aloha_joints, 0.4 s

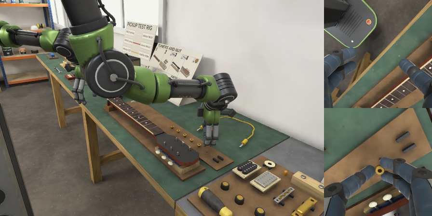R joints 6 8 73 40 -69 101, 534 -198 54, 0 0 -100, -45 -89 0, 7, tips 0 -13 145, 12 12 146, -12 11 146. L joints -43 -42 129 -40 -81 -95, 223 187 150, 1 0 -100, 79 62 0, 65, tips 0 42 145, 12 -41 147, -12 -41 147. Torso joints 842. Base. Camera 13 -708 505, 49 77 -42, 85 -53 2
[-0.742, -0.739, 2.250, -0.700, -1.416, -1.652, 0.52, 0.000, 0.042, 0.145, 0.012, -0.041, 0.147, -0.012, -0.041, 0.147, 0.096, 0.140, 1.275, 0.695, -1.211, 1.757, 0.05, 0.000, -0.013, 0.145, 0.012, 0.012, 0.146, -0.012, 0.011, 0.146, 0.842, 0.000, 0.000, 0.000]

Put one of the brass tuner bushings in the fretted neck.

[-0.744, -0.740, 2.251, -0.700, -1.417, -1.650, 0.53, 0.000, 0.042, 0.145, 0.012, -0.041, 0.147, -0.012, -0.041, 0.147, 0.021, -0.045, 1.600, 0.652, -1.275, 1.912, 0.04, 0.000, -0.011, 0.145, 0.012, 0.011, 0.146, -0.012, 0.010, 0.146, 0.842, 0.000, 0.000, 0.000]
